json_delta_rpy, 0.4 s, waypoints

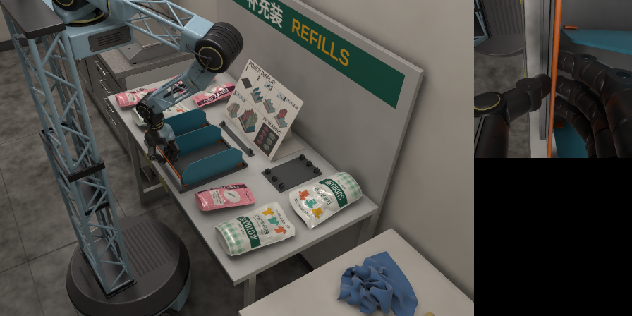R 229 -116 71, 11 0 -99, 99 -8 11, 0, tips 0 -12 175, 30 8 177, 0 8 178, -30 8 177. Camera -361 -1431 1301, 44 61 -66, 81 -59 0

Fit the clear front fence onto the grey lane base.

{"arm": {"position": {"x": 0.0, "y": 0.0, "z": -10.0}, "rotation": {"roll": -0.3, "pitch": 0.3, "yaw": -0.5}, "thumb": {"thumb_x": 0.0, "thumb_y": 19.5, "thumb_z": -10.2}, "index": {"index_x": 0.0, "index_y": -10.0, "index_z": -4.2}, "middle": {"middle_x": 0.0, "middle_y": -11.9, "middle_z": -5.0}, "ring": {"ring_x": 0.0, "ring_y": -10.6, "ring_z": -4.7}}}
